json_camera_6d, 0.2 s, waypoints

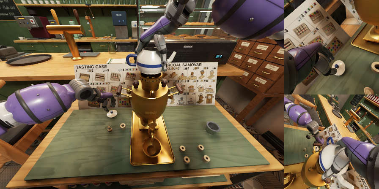R 29 -109 340, 0 80 61, -81 -36 47, 96, tips 16 -10 123, 21 107 122, 4 105 126, -13 103 122. L -191 79 565, 0 80 60, -34 57 -75, 31, tips 15 -24 124, 23 -70 125, 6 -69 125, -10 -40 66. Base. Head -8 37. Camera 480, 0 -80 -60
{"right": {"position": [0.029, -0.109, 0.340], "rotation": [-0.592, 0.488, -0.642, -0.806, -0.358, 0.471], "gripper": 0.096, "thumb": [0.016, -0.010, 0.123], "index": [0.021, 0.107, 0.122], "middle": [0.004, 0.105, 0.126], "ring": [-0.013, 0.103, 0.122]}, "left": {"position": [-0.191, 0.079, 0.565], "rotation": [0.942, 0.205, -0.267, -0.337, 0.566, -0.752], "gripper": 0.031, "thumb": [0.015, -0.024, 0.124], "index": [0.023, -0.070, 0.125], "middle": [0.006, -0.069, 0.125], "ring": [-0.010, -0.040, 0.066]}, "base": [0.000, 0.000, 0.000], "head": [-0.139, 0.647]}

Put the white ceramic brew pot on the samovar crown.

{"right": {"position": [0.031, -0.104, 0.345], "rotation": [-0.592, 0.489, -0.641, -0.806, -0.359, 0.470], "gripper": 0.086, "thumb": [0.015, 0.028, 0.125], "index": [0.020, 0.081, 0.128], "middle": [0.005, 0.087, 0.126], "ring": [-0.011, 0.094, 0.124]}, "left": {"position": [-0.191, 0.079, 0.565], "rotation": [0.942, 0.206, -0.267, -0.337, 0.566, -0.752], "gripper": 0.031, "thumb": [0.015, -0.024, 0.124], "index": [0.023, -0.070, 0.125], "middle": [0.006, -0.070, 0.125], "ring": [-0.010, -0.040, 0.065]}, "base": [0.000, 0.000, 0.000], "head": [-0.139, 0.647]}
